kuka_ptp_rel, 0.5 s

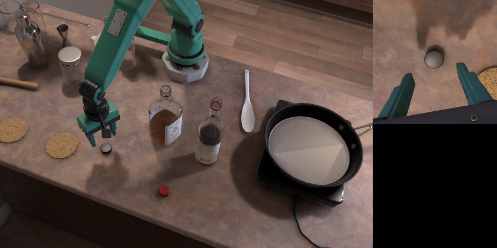R joints 13 29 103 48 -71, 450 -105 985, 0 0 -100, 85 -53 0, 60. Camera 982 306 1969, -56 -16 -81, -35 94 6

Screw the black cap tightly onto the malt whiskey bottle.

PTP_REL {A1 -0.02, A2 5.18, A3 0.98, A4 -6.04, A5 0.02}
GRIP(53.0)
